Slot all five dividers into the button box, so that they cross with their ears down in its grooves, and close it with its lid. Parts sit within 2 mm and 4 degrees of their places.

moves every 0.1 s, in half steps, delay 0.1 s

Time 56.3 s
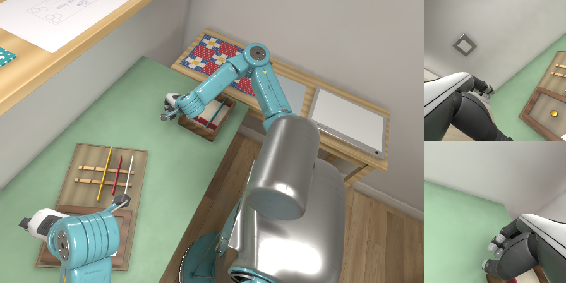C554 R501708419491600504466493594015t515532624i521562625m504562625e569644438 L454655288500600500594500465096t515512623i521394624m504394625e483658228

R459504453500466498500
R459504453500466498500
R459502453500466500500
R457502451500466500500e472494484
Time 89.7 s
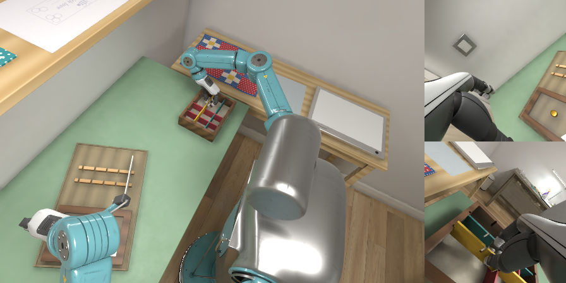C554 R545724457504600494587494451000t515540625i521554626m504555625e579655443 L454656288500600500594500465096t515512623i521394624m504394625e483658228

hold
hold
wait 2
R498500498
R498500498498500502500
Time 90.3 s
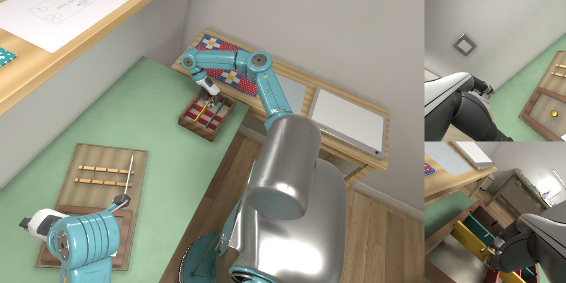C554 R545725457504600494587494451000t515540625i521554626m505555625e579655443 L454656288500600500594500465096t515512623i521394624m504394625e483658228

R500502500
hold
R500502500
hold
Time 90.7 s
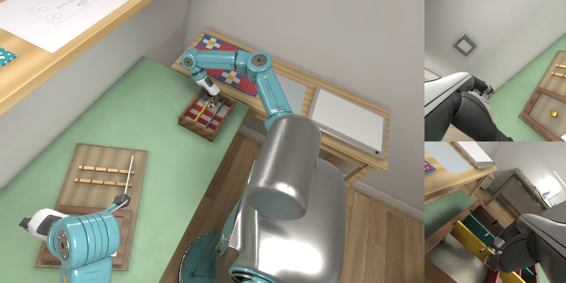C554 R545725457503600493587494452000t515540625i521554626m505555625e579656443 L454656288500600500594500465096t515512623i521394624m504394625e483658228

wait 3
R500502500
hold
R500504502
R498504500
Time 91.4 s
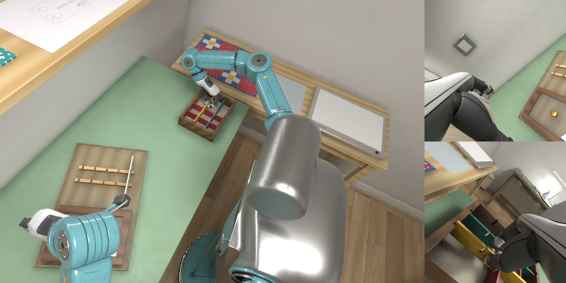C554 R545725457503600493587494452000t515540625i521554626m505555625e579656443 L454656288500600500594500465096t515512623i521394624m504394625e483658228

R498506500
R500506500
hold
hold
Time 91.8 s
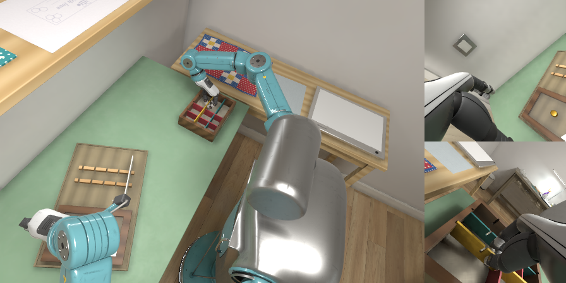C554 R544726457503600493587494452000t515540625i521554626m505555625e579656443 L454656288500600500594500465096t515512623i521394624m504394625e483658228

hold
hold
R500502500
R500506500
R500508500e506512501
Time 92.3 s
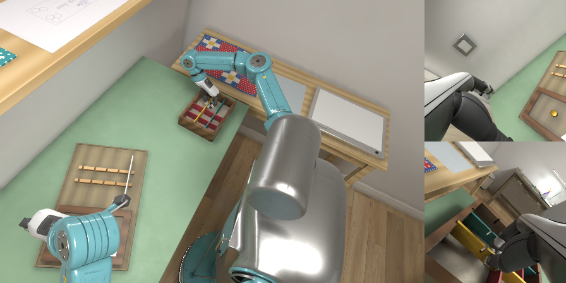C554 R545727457503600493587494452000t515540625i521554626m505555625e579656443 L454656288500600500594500465096t515512623i521394624m504394625e483658228

R500508500
R500508500
R498508500
R500506500
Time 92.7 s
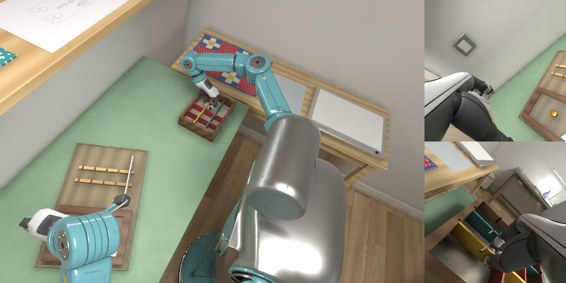C554 R545728457503600493587494452000t515540625i521554626m505555625e579658443 L454656288500600500594500465096t515512623i521394624m504394625e483658228

R500506500
Ri499493498m500495497
hold
hold
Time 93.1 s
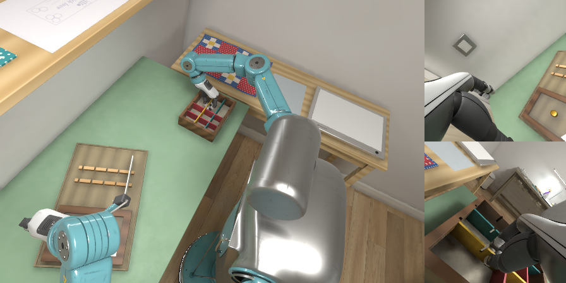C554 R545729457503600493587494452000t515540625i521554626m505555625e579659443 L454655288500600500594500465096t515512623i521394624m504394625e483658228

Rt501506498i500496499m500497499
Rt501500500i501500500m500500501
Rt500499500i500501500m500501500
Rt500499500i500502500m500502500
Rt500498499i500502499m500502499
Rt500497500i500503500m500503500
Rt500493500i500506500m500506500
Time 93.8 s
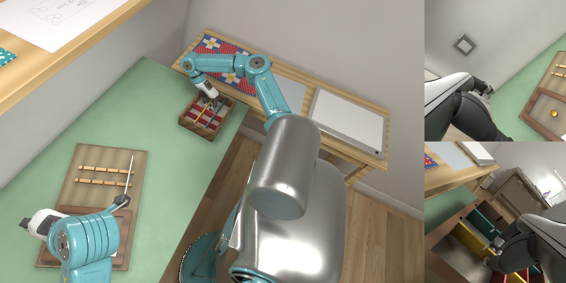C554 R544730457503600493587494452004t515538625i521556626m504557625e579659443 L454656288500600500594500465096t515512623i521394624m504394625e483658228

Ri500505500m500504500
Rt500497499
hold
hold
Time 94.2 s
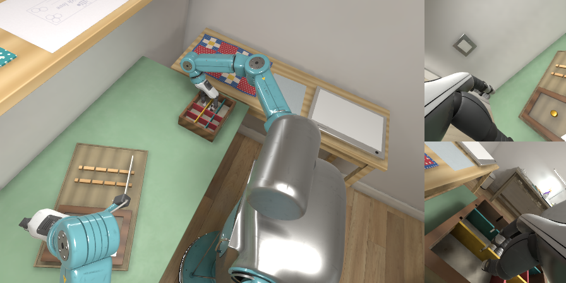C554 R544730457503600493587494452015t515532625i521562626m504562625e578659443 L454656288500600500594500465096t515512623i521394624m504394625e483658228

hold
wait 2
R500490500
R502478500
R502466500
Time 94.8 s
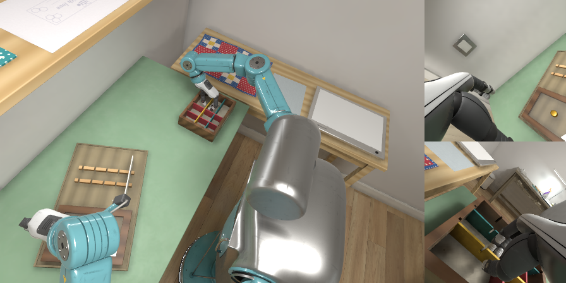C554 R544728457503600493587494452015t515532624i521562626m504562625e579659443 L454656288500600500594500465096t515512623i521394624m504394625e483658228

R500456500
R498444500
R494438497500504500500e504472499
R479452491500516500500
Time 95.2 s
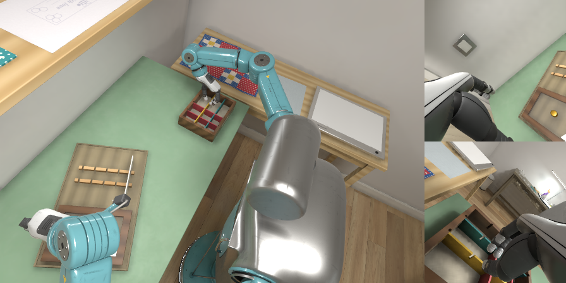C554 R544718457503600493587494451015t515532624i521562626m504562625e581656443 L454656288500600500594500465096t515512623i521394624m504394625e483658228

R464472484500528500500
R454486481500534500500
R451492478500536500500
R449494476500536500500e465496489
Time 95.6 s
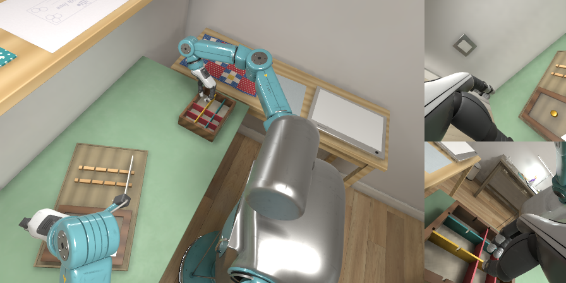C554 R537712454501600493575494435015t515532624i521562626m504562625e577653442 L454655288500600500594500465096t515512623i521394624m504394625e483658228

R451496476500534498500
R451496476500534500500
R451496474500536500500
R454496471500536500500
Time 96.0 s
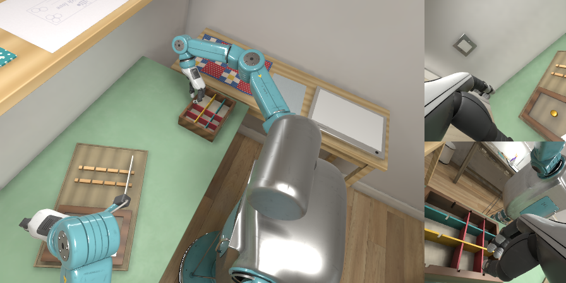C554 R526711449500600493556494417015t515532624i521562626m504562625e570653440 L454656288500600500594500465096t515512623i521394624m504394625e483658228

R456498467500534500500
R459498463500534500500
R460496459500536500500
R462496460500536500500
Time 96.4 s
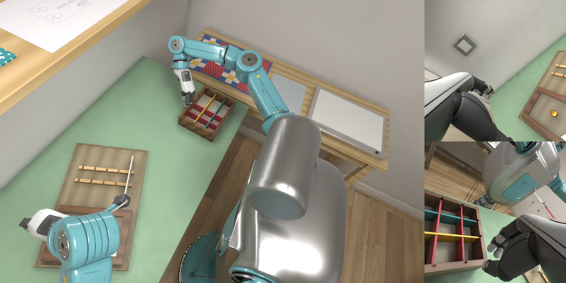C554 R517711441499600493533494406015t515532624i521562626m504562625e567653439 L454656288500600500594500465096t515512623i521394624m504394625e483658228

R466496460500534500500
R468498461500534500500
R468498459500536502500e521510509
R468498457498536502500
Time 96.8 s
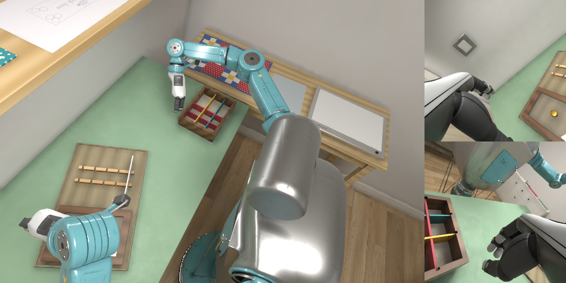C554 R509710433498600494508495400015t515532624i521562626m504562625e569653440 L454656288500600500594500465096t515512623i521394624m504394625e483658228

R470500457498536500500
R470502455500534500500
R471502453500534500500m500501500
R473500453500536502500
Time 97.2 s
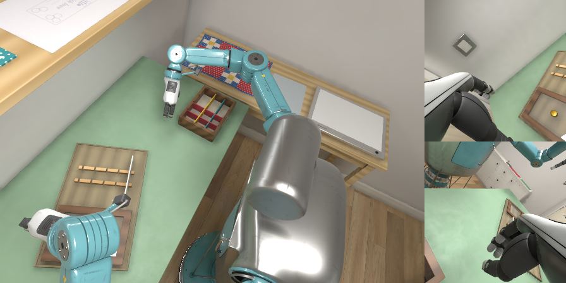C554 R502710423497600495482495402015t515532624i521562626m504562625e573654441 L454656288500600500594500465096t515512623i521394624m504394625e483658228

R475500454498536502500e514490504
R475500454498534500500
R473502453500534500500
R473500451500536500500
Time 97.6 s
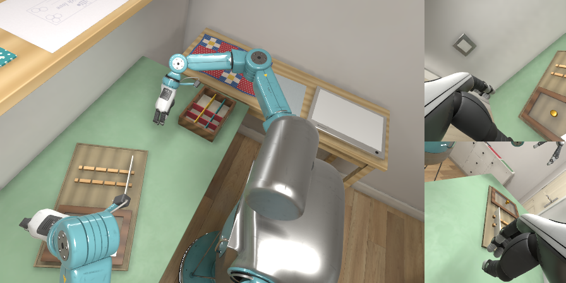C554 R496710413496600495457494410015t515532624i521562626m504563625e575652442 L454656288500600500594500465096t515512623i521394624m504394625e483658228

R477502450500536500500
R477500450500534500500
R475500450500534500500e489470490
R475498450498536500500
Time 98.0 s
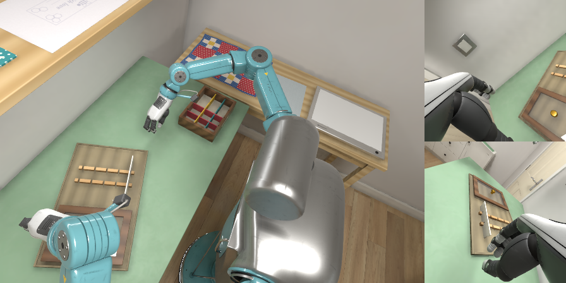C554 R490710402496600497433495426015t515532624i521562626m504563625e574647440 L454656288500600500594500465096t515512623i521394624m504394625e483658228

R477498450498536502500e482472487
R475504452500536500500e474478484
R473504453500536500500t500499500
R475502452498536500500e463468474
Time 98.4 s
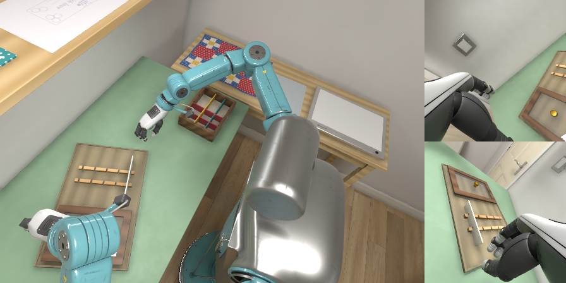C554 R485711393495600498418495443015t515532624i521562626m504563625e570643438 L454656288500600500594500465096t515512623i521394624m504394625e483658228

R479498448498534500500e461474474
R479502448498534500500e458484473
R477506450500536500500e455500475
R477506452500538502500
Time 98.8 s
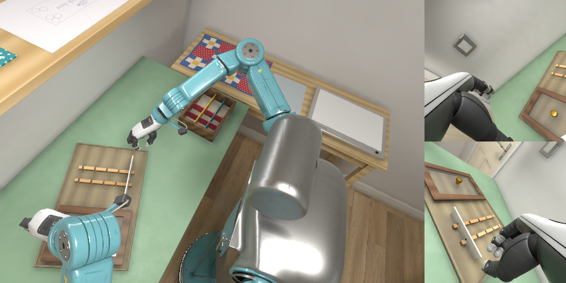C554 R481711382495600499406495465016t515531624i521562626m504563625e561637432 L455655288500600500594500465096t515512623i521394624m504394625e483657228

R479506452500538502500
R479506450498536502500
R481512451498534502500e446504457
R479518452500526502500
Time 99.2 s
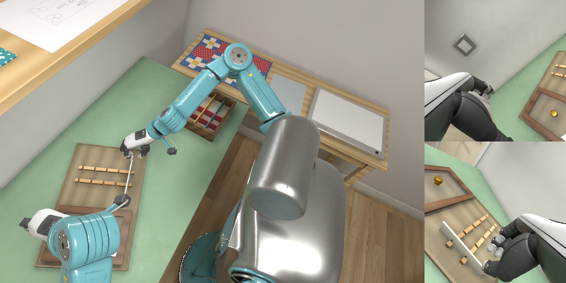C554 R476713372494600500401494491016t515531624i521562626m504563625e551639426 L454655288500600500594500465096t515512623i521394624m504394625e483658228

R481524453500516500500
R486532461500508500500
R490536474
R496532487
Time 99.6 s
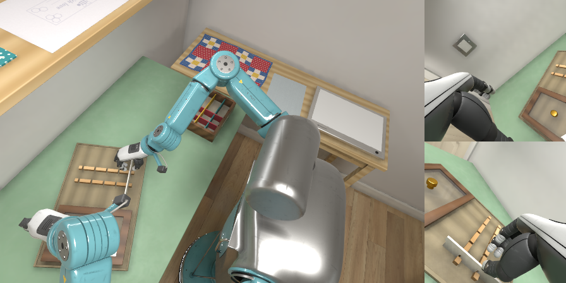C554 R473718363494600500400494502016t515531624i521562626m504563625e541641417 L454656288500600500594500465096t515512623i521394624m504394625e483658228

R499524494
R500514498
hold
hold
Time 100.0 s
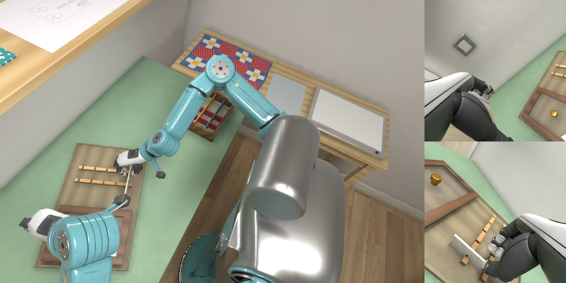C554 R472723361494600500400494502016t515531624i521562626m504563625e538645416 L454656288500600500594500465096t515512623i521394624m504394625e483658228

R500500500
hold
R498502498
R499506494
R499514492498502498500
R499520496e493506493
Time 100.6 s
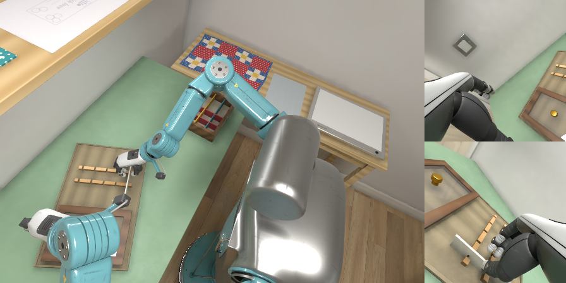C554 R472724361494600500400494502016t515531624i521562626m504563625e538646416 L454656288500600500594500465096t515512623i521394624m504394625e483658228

R498524500
R500524500
R502524500
R500520500
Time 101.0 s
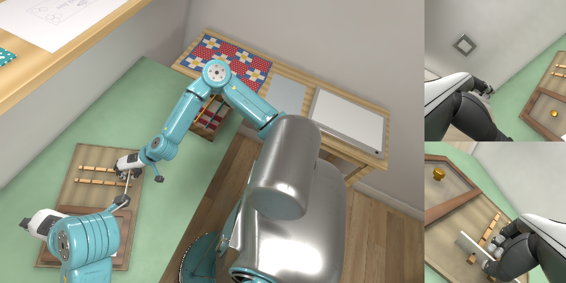C554 R472729360495600500400495502016t515531624i521562626m504563625e536648414 L454656288500600500594500465096t515512623i521394624m504394625e483658228

R500514500
hold
hold
Rt500501500i500496499m500497500
Rt500504500i500494499m500495500
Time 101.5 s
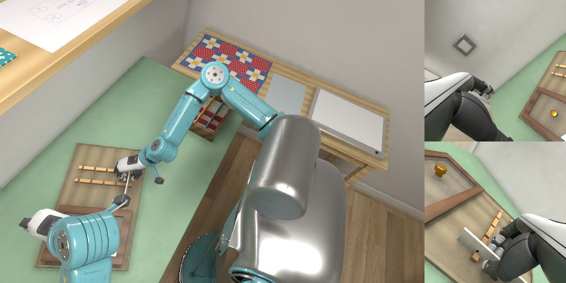C554 R472731360495600500400495502016t515531624i521562626m504563625e536650414 L454656288500600500594500465096t515512623i521394624m504394625e483658228

Ri500494500
Ri500496500m500495500
Rt500503500i500495500m500495500
Rt500503500i500495500m500495500
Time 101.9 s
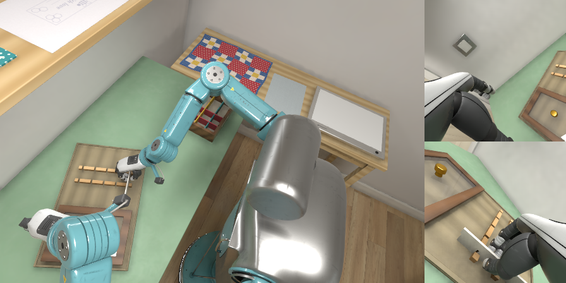C554 R472731360495600500400495502007t515535624i521556625m504557625e536650414 L454656288500600500594500465096t515512623i521394624m504394625e483658228

Rt500503501m500495500
Rt500499500i500498499m500500499
Rt500504498i499497498m500499499
Rt501509497i499495498
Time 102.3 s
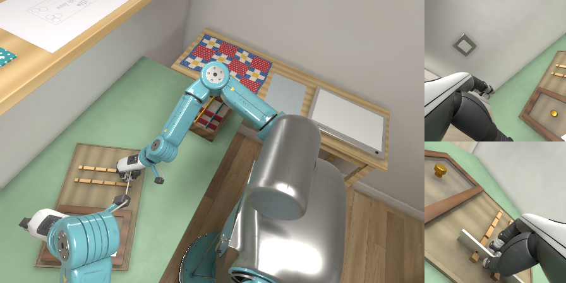C554 R472731360495600500400495502002t515536625i521553626m504553626e536650414 L454656288500600500594500465096t515512623i521394624m504394625e483658228

Rt501510497i499493498m500497499
hold
Ri500492497m500496498
hold
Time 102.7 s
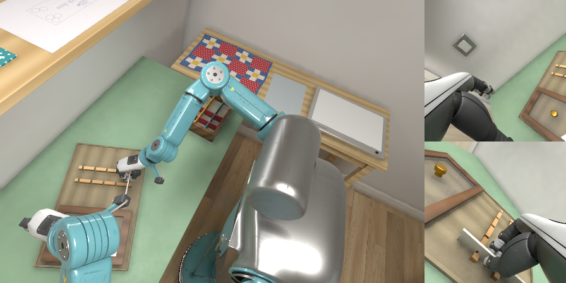C554 R472731360495600500400495502000t515538624i521552626m504553625e536650414 L454656288500600500594500465096t515512623i521394624m504394625e483658228

hold
R500496500
R500492498
R502486500
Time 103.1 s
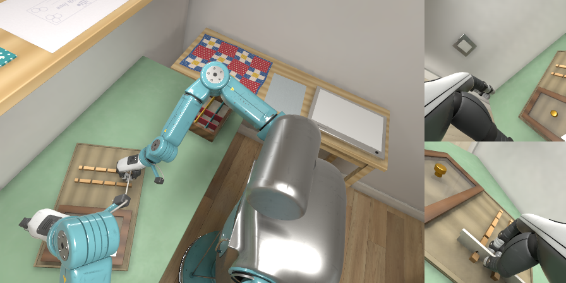C554 R472731360495600500400495502000t515537624i522552626m504553625e536650414 L454656288500600500594500465096t515512623i521394624m504394625e483658228

R502482500
R502478500
R502474500
R500464500e508468499
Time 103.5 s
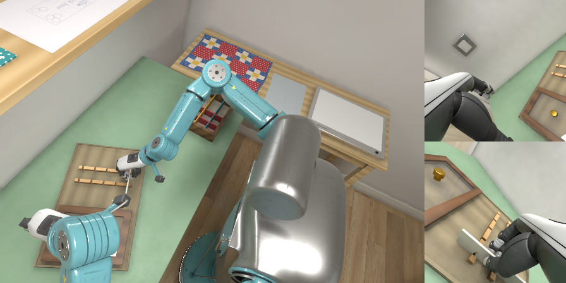C554 R472727360495600500400495502000t515537624i522552625m504553625e537648415 L454656288500600500594500465096t515512623i521394624m504394625e483658228

R500450500
R504442511500498500500
R508442526500494500500
R517454547500486500500
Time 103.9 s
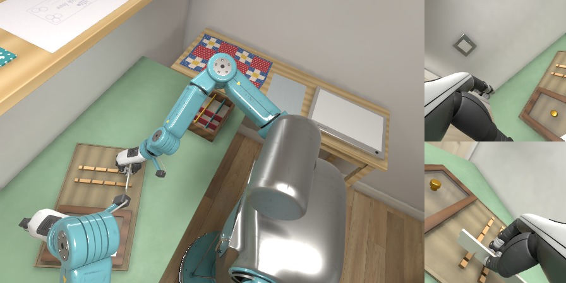C554 R473718361495600500400495502000t515537624i522552625m504553625e539641416 L454656288500600500594500465096t515512623i521394624m504394625e483658228

R525472564500480498500
R529486575500478498500e569490555
R531492575500478500500
R533496574500478500500e574518556
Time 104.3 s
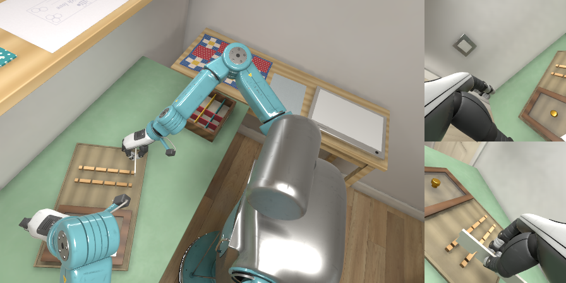C554 R477711373495600499401495489000t515537624i522552625m504553625e552638426 L454656288500600500594500465096t515512623i521394624m504394625e483658228

R538498572500476498500
R538500572500476498500e574530546
R538500572500476500500
R539504575500476500500
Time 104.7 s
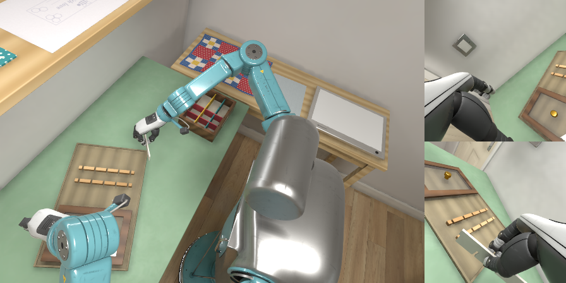C554 R485710389495600498404495473000t515537624i522552625m504553625e568642437 L454656288500600500594500465096t515512623i521394624m504394625e483658228

R539502575502476498500
R542500573502476498500
R544498571502476500500
R546500570500476500500
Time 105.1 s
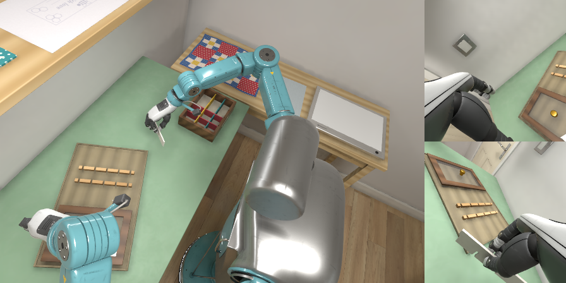C554 R494710404496600498410495457000t515537624i522552625m504553625e582649443 L454655288500600500594500465096t515512623i521394624m504394625e483658228

R544502567500476498500
R544500567502476498500
R547500566502476498500
R549500564500476498500t500509497m500498499
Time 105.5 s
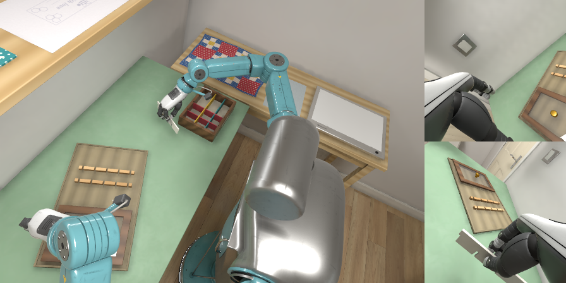C554 R503710419496600497419495442000t515537624i522552625m504553625e594656445 L454656288500600500594500465096t515512623i521394624m504394625e483658228

R551502564500476500500e530508501
R553502565502476500500
R555502563502478500500
R557502561502478498500
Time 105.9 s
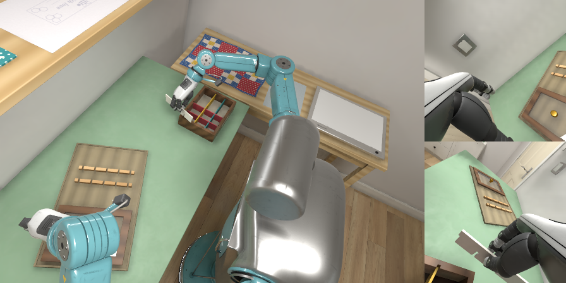C554 R514710433496600497430495429000t515538624i522552625m504553625e601658445 L454655288500600500594500465096t515512623i521394624m504394625e483658228

R558502559500476498500
R561504554500476498500
R564504548502476498500
R568502543502478498500
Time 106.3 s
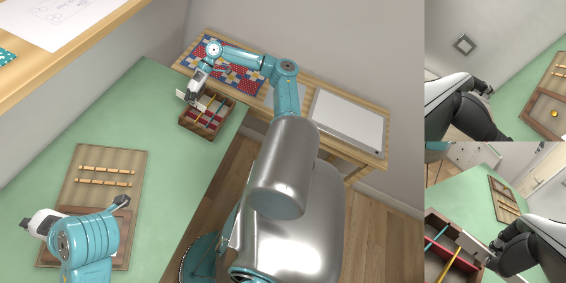C554 R527711445497600496443495418000t515538624i522552625m504553625e605660444 L454656288500600500594500465096t515512623i521394624m504394625e483658228

R571500537500478498500
R572502533500484498500
R570506531500492498500
R559514525
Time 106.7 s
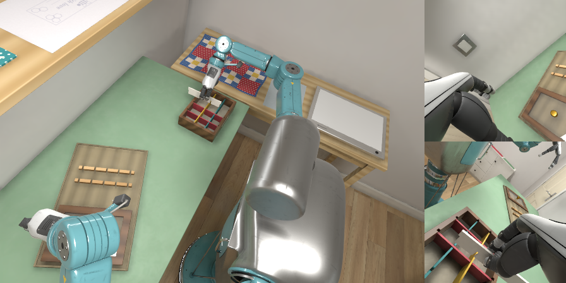C554 R542711453498600497456496410000t515538624i522552625m504553625e611662443 L454656288500600500594500465096t515512623i521394624m504394625e483658228

R546520519500498500500
R529522510
R516520504
R504512501502500498500
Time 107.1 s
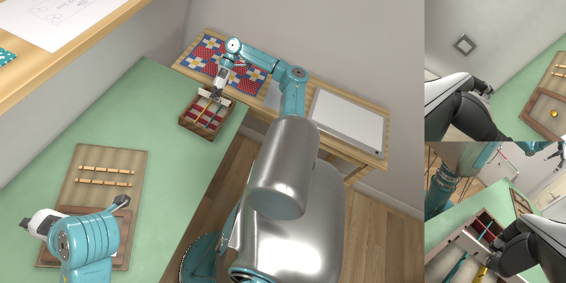C554 R552715457498600496457496410000t515538624i522552625m504553625e617664442 L454656288500600500594500465096t515512623i521394624m504394625e483658228

R500506500
hold
R500500500
hold
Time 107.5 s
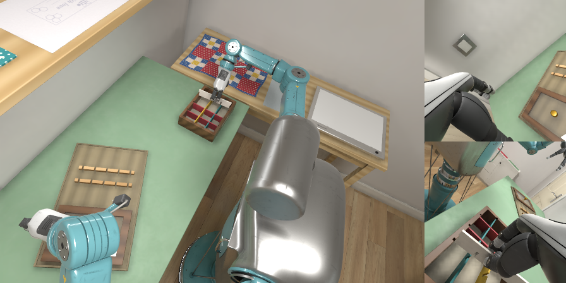C554 R553716457498600497457497410000t515538624i522552625m504553625e617664442 L454656288500600500594500465096t515512623i521394624m504394625e483658228

R500500500498504500500
R500500502498512502500
R502504502498516502500
R502506500498514502500
R500508498
